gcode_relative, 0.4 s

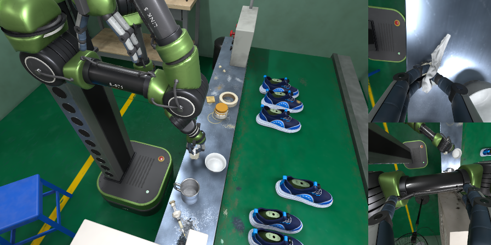R 262 -217 1399, 0 0 -100, 100 0 0, 126, tips 0 -75 146, 12 74 147, -12 74 147. L 451 -44 767, 0 0 -100, 100 1 0, 0, tips 0 5 146, 12 -5 147, -12 -5 147. Camera 573 -612 1680, -19 61 -77, 96 29 -1

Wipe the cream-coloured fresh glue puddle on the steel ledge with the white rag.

T1 G91 G1 X0.0 Y-0.3 Z0.0
T2 G91 G1 X-6.1 Y-21.7 Z-0.1
